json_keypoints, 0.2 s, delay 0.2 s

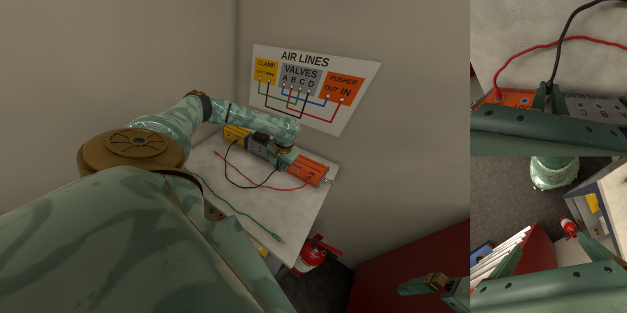R 389 -134 185, 0 0 -100, 0 100 0, 110. L 475 350 82, 12 2 -99, -18 98 0, 13. Base. Head 59 45. Camera 87 70 585, 37 61 -70, 85 -52 0
{"right": {"points": [389.0, -134.1, 305.3, 388.9, -199.1, 185.2, 388.8, -69.1, 185.3]}, "left": {"points": [460.6, 347.7, 201.0, 472.1, 366.4, 81.9, 478.0, 334.4, 81.9]}, "base": [0.0, 0.0, 0.000], "head": [1.024, 0.781]}

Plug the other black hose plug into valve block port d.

{"right": {"points": [389.0, -133.9, 305.2, 388.9, -198.9, 185.2, 388.8, -68.9, 185.2]}, "left": {"points": [467.6, 388.4, 174.1, 478.6, 403.6, 55.1, 485.1, 384.5, 55.0]}, "base": [0.2, 0.0, 0.000], "head": [1.023, 0.780]}
